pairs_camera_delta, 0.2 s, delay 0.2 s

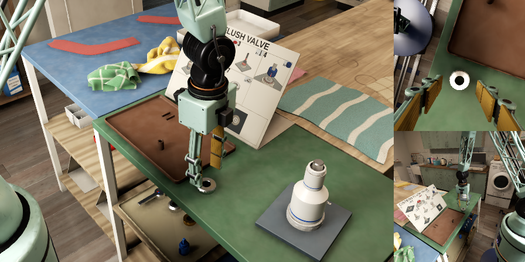R 25 98 1053, 0 79 61, 61 -49 63, 74. Camera 793, 0 -79 -61

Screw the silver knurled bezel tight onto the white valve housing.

position x=+0 y=+21 z=+16 rotation rx=+0.1 ry=+0.0 rz=+0.1
